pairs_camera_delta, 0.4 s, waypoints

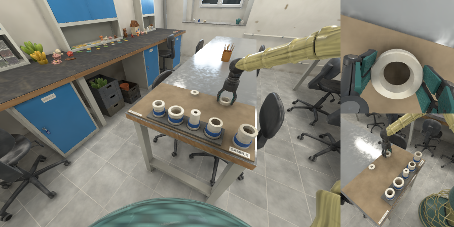R 377 -92 843, 0 75 67, 88 32 -35, 78. Base. Camera 1401, 0 -74 -67

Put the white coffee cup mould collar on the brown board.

position x=+2 y=+6 z=+10 rotation rx=+0.4 ry=+0.1 rz=-0.1 grip=-11 | base forward=+0 left=+0 turn_left=+0.0
